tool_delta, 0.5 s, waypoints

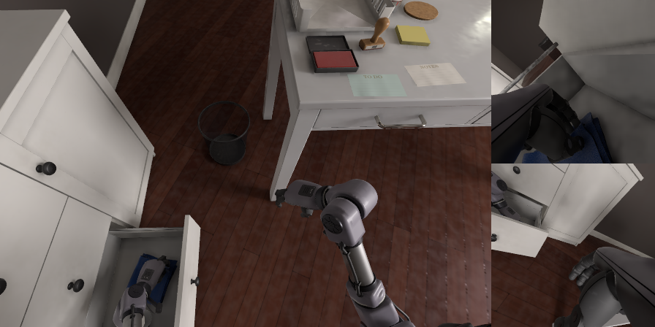R 142 658 195, 0 100 0, -87 0 50, 60, tips 15 9 125, 24 84 125, 5 84 125, -11 40 66, -27 37 60. L -334 1005 42, 0 99 15, -20 15 -97, 13, tips 15 -33 124, 22 -61 125, 5 -61 125, -11 -40 65, -27 -38 58. Base. Head -20 62. Camera 1144, 0 88 47, 100 0 0

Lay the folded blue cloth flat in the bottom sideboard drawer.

R500500500500500500499t500500500i500501500m500501499r500500500l500500500 L500490503495500500511t500505500i500494500m500494500r500500500l500501501 B500500500
